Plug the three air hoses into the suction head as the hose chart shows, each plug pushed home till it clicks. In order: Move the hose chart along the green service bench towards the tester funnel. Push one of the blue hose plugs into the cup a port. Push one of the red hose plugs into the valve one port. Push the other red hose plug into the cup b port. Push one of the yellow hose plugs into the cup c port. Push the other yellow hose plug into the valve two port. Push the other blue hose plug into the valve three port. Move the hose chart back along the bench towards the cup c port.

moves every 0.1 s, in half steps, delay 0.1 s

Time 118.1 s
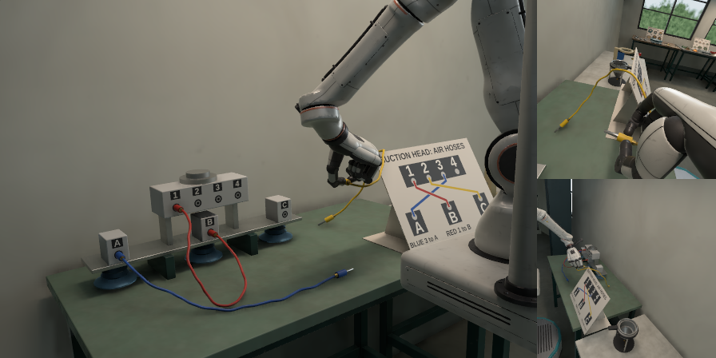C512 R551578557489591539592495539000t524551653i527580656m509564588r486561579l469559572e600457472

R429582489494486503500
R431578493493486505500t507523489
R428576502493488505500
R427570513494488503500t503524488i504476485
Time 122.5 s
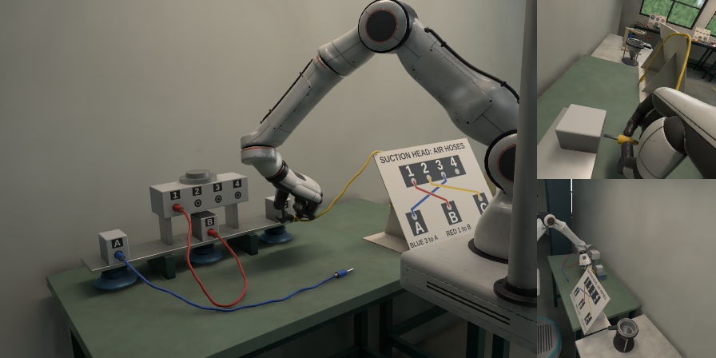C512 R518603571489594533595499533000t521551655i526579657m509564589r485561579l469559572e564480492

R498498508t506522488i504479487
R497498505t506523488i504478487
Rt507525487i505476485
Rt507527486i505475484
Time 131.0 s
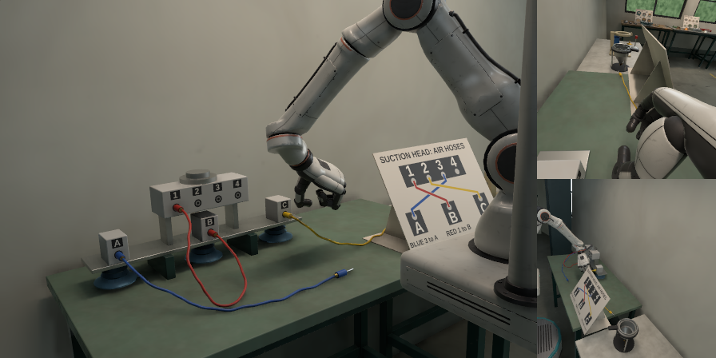C512 R536595574487589544598503522015t524541655i524593656m509562605r486557594l470555585e576471490

R523508503501506498500
hold
hold
hold
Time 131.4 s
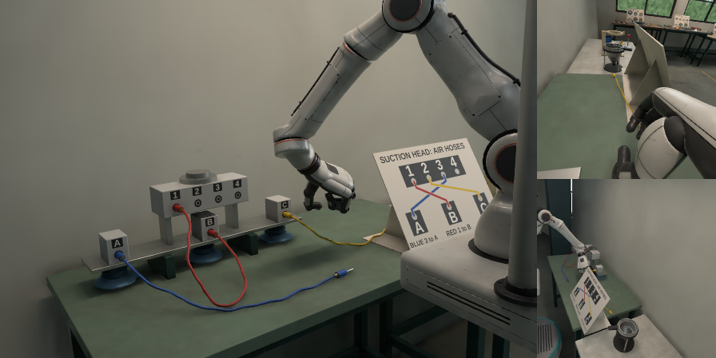C512 R541597576490589545598502517015t524541655i524593656m509562605r486557594l470555585e576471491

B501499500
B507494500
B518484500
B528476500
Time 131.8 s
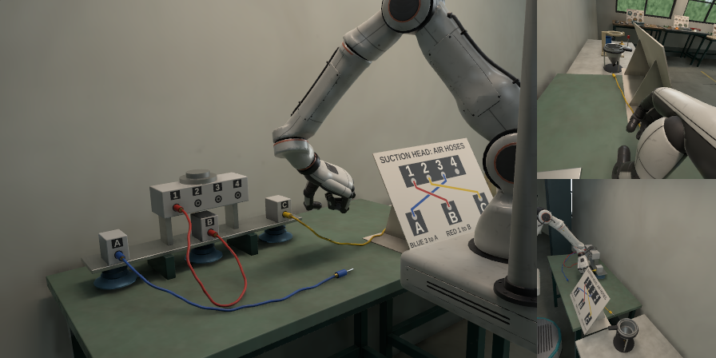C512 R541597577490589545599502517015t524541655i524593656m509562605r486557594l470555585e576472493

B531474500
B525479500
B513489500
hold
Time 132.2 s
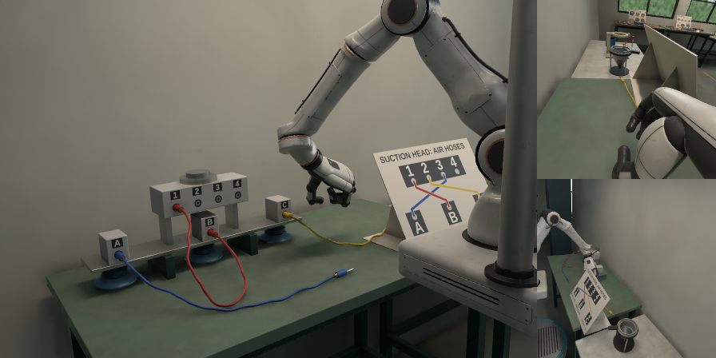C512 R544597593490589545599502517015t524541655i524593656m509562605r486557594l470555585e580472508

hold
hold
hold
hold
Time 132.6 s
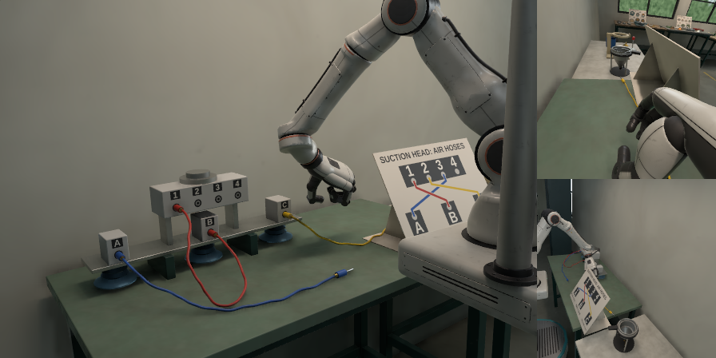C512 R544597593490589545599502517015t524541655i524593656m509562605r486557594l470555585e580472509

hold
hold
R518496509503508499500
R536494522506516497500
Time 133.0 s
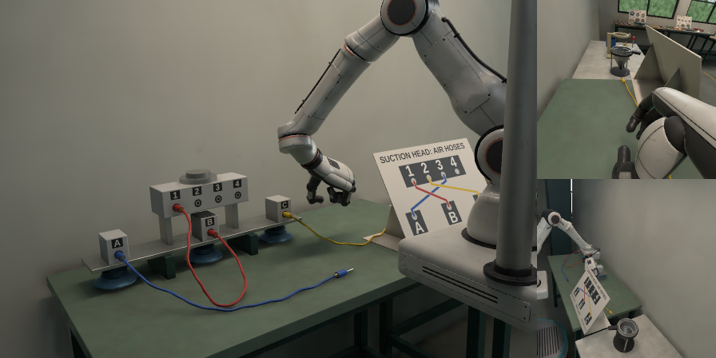C512 R545597593491589545599502516015t524541655i524593656m509562605r486557594l470555585e580472509

R555492532509524496500
R563490539512530495500
R570490542512534495500
R570492542512532495500
